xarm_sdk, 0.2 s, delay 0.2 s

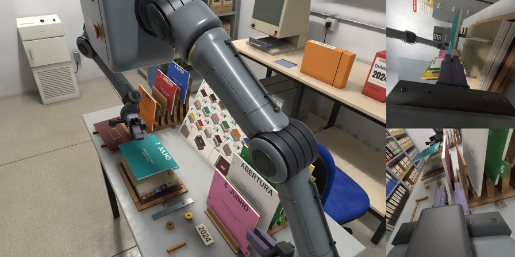R 141 -468 102, -3 99 -13, 98 0 -21, 17. L 19 90 108, -13 -99 1, 0 0 -100, 4. Base. Camera -231 -797 773, 40 72 -57, 88 -48 0
right.set_servo_cartesian([141.2, -468.1, 102.0, -122.5, -75.5, 33.2])
right.set_gripper_position(155)
left.set_servo_cartesian([18.5, 90.4, 107.8, -89.7, -0.2, 172.3])
left.set_gripper_position(40)
base.move(0.0, 0.0, 0.0)

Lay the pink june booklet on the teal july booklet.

right.set_servo_cartesian([140.7, -458.6, 100.5, -122.5, -75.6, 33.1])
right.set_gripper_position(1)
left.set_servo_cartesian([19.1, 90.5, 99.6, -89.5, -0.1, 172.3])
left.set_gripper_position(4)
base.move(0.0, 0.1, 0.0)
